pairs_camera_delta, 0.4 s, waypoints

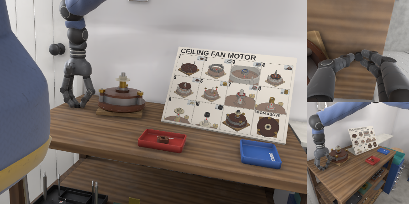R -302 -1 1171, -6 96 26, -97 -12 22, 17, tips 0 -21 177, 15 19 179, -15 18 179. Base. Camera 350, 7 -96 -26

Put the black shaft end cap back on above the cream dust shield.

position x=+0 y=+0 z=+0 rotation rx=+0.2 ry=+0.0 rz=+0.2 grip=-17 thumb thumb_x=+0 thumb_y=+24 thumb_z=-12 index index_x=+0 index_y=-19 index_z=-8 middle middle_x=+0 middle_y=-18 middle_z=-8 | base forward=+0 left=+1 turn_left=+0.0
